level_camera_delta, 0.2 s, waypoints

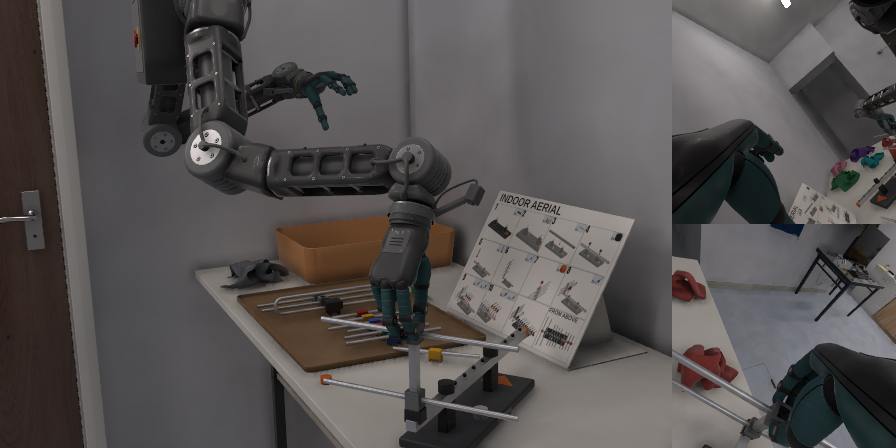R 91 367 1091, 12 98 12, -55 17 -82, 17, tips 15 30 124, 24 62 125, 7 62 125, -10 43 56. L -8 120 1973, 42 71 -57, -42 70 57, 96, tips 15 12 123, 21 -106 124, 4 -106 125, -13 -107 122. Base. Camera 579, -1 20 98, 100 4 0

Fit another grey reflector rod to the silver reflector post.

R500528501500500500486t502518494i498490497m499491496r500500500 L500500500 B500500500
